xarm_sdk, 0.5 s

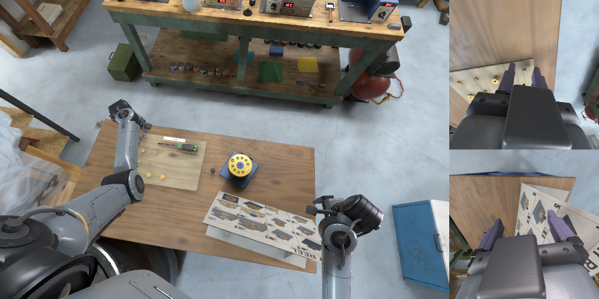R 401 -245 198, 0 0 -100, -86 -52 0, 94. L 400 589 43, 0 0 -100, 100 -2 0, 37. Base. Camera 210 27 912, 33 18 -93, 47 -88 0
right.set_servo_cartesian([401.0, -245.4, 198.2, 180.0, 0.1, -59.0])
right.set_gripper_position(850)
left.set_servo_cartesian([399.6, 589.3, 43.2, 179.9, 0.0, 88.8])
left.set_gripper_position(339)
base.move(0.0, 0.0, 0.0)

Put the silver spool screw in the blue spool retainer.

right.set_servo_cartesian([401.1, -245.4, 198.3, 180.0, 0.1, -59.0])
left.set_servo_cartesian([399.0, 589.0, 34.9, 179.9, 0.0, 90.7])
